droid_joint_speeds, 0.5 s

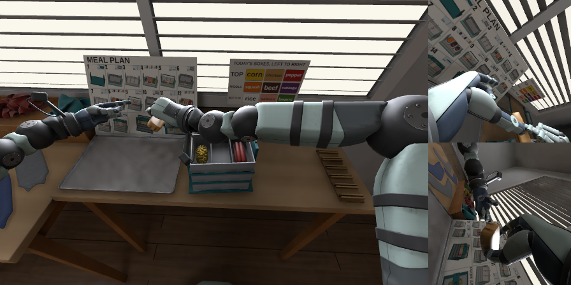R joints 120 13 67 101 3 21 -78, 520 178 200, 55 47 -69, 16 76 63, 19, tips 13 17 104, 12 60 105, 5 38 53, -8 36 47. L joints 121 82 58 100 3 -28 22, 551 288 218, 18 -98 13, -93 -12 36, 61, tips 13 11 103, 13 -89 104, 5 -37 62, -8 -34 55. Torso joints 639. Base. Head 3 46. Camera 135 6 513, 69 3 -72, 5 -100 0

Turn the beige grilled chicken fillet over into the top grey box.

[-0.28, 0.08, 0.07, -0.12, -0.41, 0.09, 0.05, 0.96, 0.002, 0.008, -0.001, 0.003, -0.005, -0.001, 0.000, -0.001, 0.002, 0.000, 0.000, 0.003, 0.00, -0.02, 0.00, 0.02, -0.01, 0.03, 0.01, 0.25, 0.000, 0.000, 0.000, 0.000, 0.000, 0.000, 0.000, 0.000, 0.000, 0.000, 0.000, 0.000, 0.000, 0.000, 0.000, 0.000, 0.00, 0.00]
